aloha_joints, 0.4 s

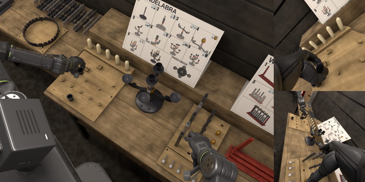R joints -40 118 44 110 130 -51 -35, 471 -225 324, 0 0 -100, 44 90 0, 81, tips 13 -10 103, 18 89 104, 3 89 105, -11 90 102, -24 88 86. L joints 79 95 -114 125 25 -51 88, 378 434 77, 0 0 -100, -88 -47 0, 22, tips 12 -22 104, 20 -57 105, 4 -56 105, -8 -34 48, -18 -35 43. Torso joints 784. Base. Camera 188 -290 1190, 28 37 -89, 80 -59 1
[1.380, 1.666, -1.998, 2.180, 0.439, -0.895, 1.542, 0.28, 0.012, -0.022, 0.104, 0.020, -0.057, 0.105, 0.004, -0.056, 0.105, -0.008, -0.034, 0.048, -0.018, -0.035, 0.043, -0.699, 2.058, 0.762, 1.913, 2.273, -0.889, -0.609, 1.00, 0.013, -0.010, 0.103, 0.018, 0.089, 0.104, 0.003, 0.089, 0.105, -0.011, 0.090, 0.102, -0.024, 0.088, 0.086, 0.784, 0.000, 0.000, 0.000]

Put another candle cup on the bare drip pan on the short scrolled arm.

[1.461, 1.521, -1.844, 2.339, 0.620, -1.224, 1.559, 0.09, 0.014, -0.042, 0.098, 0.018, -0.045, 0.102, 0.004, -0.047, 0.101, -0.008, -0.036, 0.047, -0.018, -0.035, 0.043, -0.700, 2.059, 0.762, 1.912, 2.273, -0.889, -0.610, 1.00, 0.013, -0.010, 0.103, 0.018, 0.089, 0.104, 0.003, 0.089, 0.105, -0.011, 0.090, 0.102, -0.024, 0.088, 0.086, 0.784, 0.000, 0.000, 0.000]
